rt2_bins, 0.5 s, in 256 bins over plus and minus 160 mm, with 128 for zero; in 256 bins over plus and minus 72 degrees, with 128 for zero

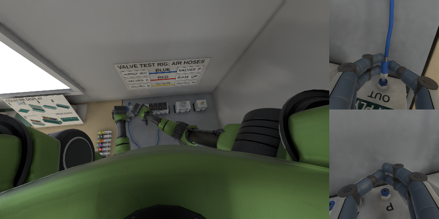R 367 137 893, -1 24 -97, -1 97 24, 0, tips 0 -7 145, 12 5 147, -12 5 147. L 365 289 895, 0 -24 -97, -1 97 -24, 7, tips 0 14 144, 12 -8 146, -12 -10 146. Base. Head -5 69. Camera 88 -3 1819, 36 -3 -93, -8 -100 0

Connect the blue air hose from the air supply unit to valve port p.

0 143 128 128 128 128 128 255 128 145 117 128 112 120 128 113 119 143 128 128 128 128 128 255 128 128 128 128 128 128 128 128 128 128 128 128 128 128
